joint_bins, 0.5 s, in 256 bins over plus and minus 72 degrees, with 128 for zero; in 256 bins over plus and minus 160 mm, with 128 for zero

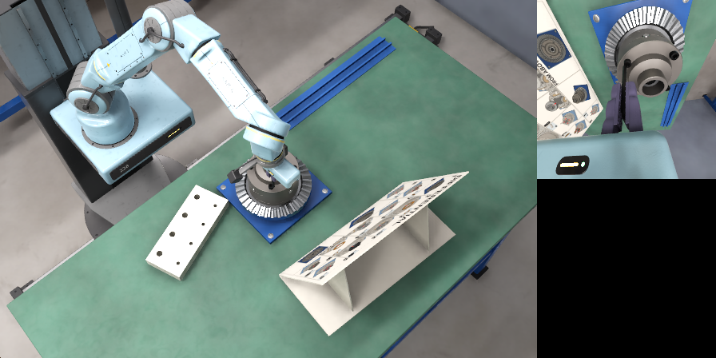R joints -39 38 -41 79 -126 -88 109, 604 161 194, -2 5 -100, -100 -5 2, 5. Torso joints 489. Base. Camera 1176 -290 1453, -39 30 -87, 66 75 -4

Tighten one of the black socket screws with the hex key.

127 129 125 128 130 128 142 0 128 128 128 128
